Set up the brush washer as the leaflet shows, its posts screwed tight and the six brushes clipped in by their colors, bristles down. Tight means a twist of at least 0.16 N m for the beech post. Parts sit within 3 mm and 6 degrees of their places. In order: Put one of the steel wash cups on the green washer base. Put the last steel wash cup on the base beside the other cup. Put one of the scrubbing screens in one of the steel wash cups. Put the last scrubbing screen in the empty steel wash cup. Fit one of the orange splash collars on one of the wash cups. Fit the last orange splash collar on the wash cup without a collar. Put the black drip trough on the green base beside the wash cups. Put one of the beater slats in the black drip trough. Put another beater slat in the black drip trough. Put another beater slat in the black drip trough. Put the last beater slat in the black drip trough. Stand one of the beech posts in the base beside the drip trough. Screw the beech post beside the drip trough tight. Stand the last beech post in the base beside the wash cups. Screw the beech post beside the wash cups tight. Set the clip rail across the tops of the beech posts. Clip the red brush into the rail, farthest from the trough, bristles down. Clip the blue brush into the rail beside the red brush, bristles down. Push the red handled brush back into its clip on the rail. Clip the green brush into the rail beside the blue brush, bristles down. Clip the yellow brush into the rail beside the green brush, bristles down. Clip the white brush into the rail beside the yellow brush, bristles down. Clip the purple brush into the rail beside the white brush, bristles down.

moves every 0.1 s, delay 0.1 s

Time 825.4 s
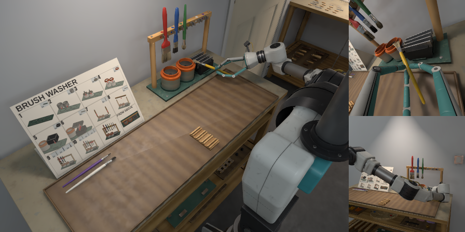C546 R558698522414550510551579534010t500490699i512507700m491505699e647646429

R511469495497499480500
R509469495497500479500m504500499
R508469496497500479500i494495497
R508470497497500479500t500502500i495495498
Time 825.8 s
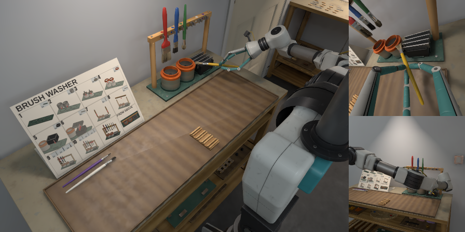C546 R562690521426567508566568533009t500490699i512507700m491505699e653629434

R509471496497500479500i495496498
R509473495497501479500i495497498
R509476494497501479500t500502499m503499499
R508480494497502479500
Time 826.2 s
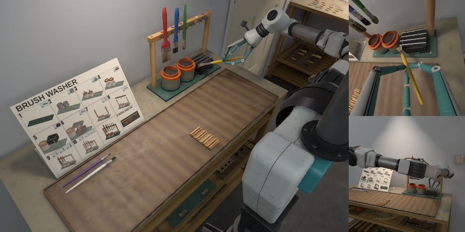C546 R566682521444582506580552531009t500490699i512506699m492505699e652616438

R506483495496503479500
R503486496496505479500
R500489495496508480500
R497492493496510481500
